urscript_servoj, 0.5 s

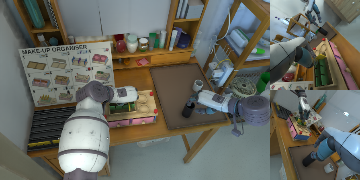R joints 77 44 -109 128 -10 -63 85, 531 -7 890, 38 8 -92, 80 48 37, 12, tips 21 35 153, 23 81 155, 9 55 93. L joints 40 47 -32 90 97 -62 -91, 680 257 881, 37 -21 -90, 11 98 -18, 0, tips 22 -50 152, 25 -68 154, 9 -56 79. Torso joints 546. Base. Camera 223 442 1605, 55 -26 -79, -39 -92 4
servoj([1.3481, 0.7682, -1.9009, 2.2285, -0.1820, -1.1038, 1.4795]) # right
rq_move(229) # right
set_thumb([0.021, 0.035, 0.153]) # right
set_index([0.023, 0.081, 0.155]) # right
set_middle([0.009, 0.055, 0.093]) # right
servoj([0.6900, 0.8250, -0.5627, 1.5723, 1.6975, -1.0843, -1.5964]) # left
rq_move(255) # left
set_thumb([0.022, -0.050, 0.152]) # left
set_index([0.025, -0.068, 0.154]) # left
set_middle([0.009, -0.056, 0.079]) # left
set_torso([0.546])
set_base([0.000, 0.000, 0.0000])

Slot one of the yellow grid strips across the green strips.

servoj([1.3489, 0.7675, -1.9005, 2.2273, -0.1807, -1.1031, 1.4792]) # right
rq_move(228) # right
set_thumb([0.022, 0.036, 0.153]) # right
set_middle([0.009, 0.054, 0.093]) # right
servoj([0.6745, 0.8230, -0.5554, 1.5724, 1.6978, -1.0673, -1.6226]) # left
set_thumb([0.026, -0.064, 0.147]) # left
set_index([0.027, -0.054, 0.149]) # left
set_middle([0.009, -0.056, 0.078]) # left
